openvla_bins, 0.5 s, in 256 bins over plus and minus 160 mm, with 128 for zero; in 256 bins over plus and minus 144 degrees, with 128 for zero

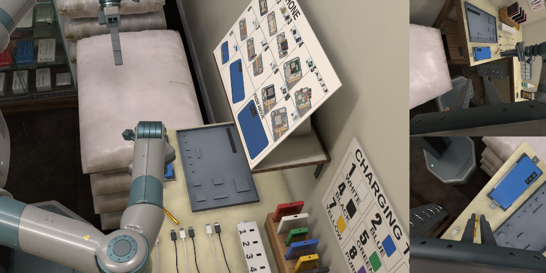R -149 157 1324, -5 62 78, 72 -52 46, 14. L -282 -246 1464, 11 98 14, 19 12 -98, 36. Base. Camera 1219, 5 -62 -79

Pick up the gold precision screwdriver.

127 129 127 128 128 128 29 128 128 128 128 128 128 71 128 128 128
